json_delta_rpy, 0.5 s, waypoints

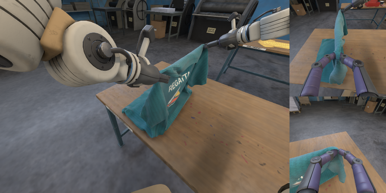R 586 -451 318, 85 16 -51, 19 -98 0, 0, tips 0 -8 147, 0 8 149. L 387 -137 317, 53 -67 -51, -79 -62 0, 0, tips 0 5 147, 0 -9 148. Base. Head -14 42. Camera 115 -20 496, 72 -18 -67, -24 -97 0

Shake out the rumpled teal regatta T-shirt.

{"right": {"position": {"x": -4.3, "y": -3.1, "z": 1.3}, "rotation": {"roll": 0.1, "pitch": -0.2, "yaw": 0.0}, "thumb": {"thumb_x": 0.0, "thumb_y": 26.6, "thumb_z": -15.9}, "index": {"index_x": 0.0, "index_y": -40.9, "index_z": -27.9}}, "left": {"position": {"x": -4.4, "y": -2.9, "z": 1.3}, "rotation": {"roll": 0.1, "pitch": -0.2, "yaw": 0.0}, "thumb": {"thumb_x": 0.0, "thumb_y": -26.7, "thumb_z": -16.3}, "index": {"index_x": 0.0, "index_y": 38.6, "index_z": -25.6}}, "base": {"forward": -83.6, "left": -50.8, "turn_left": -0.2}}
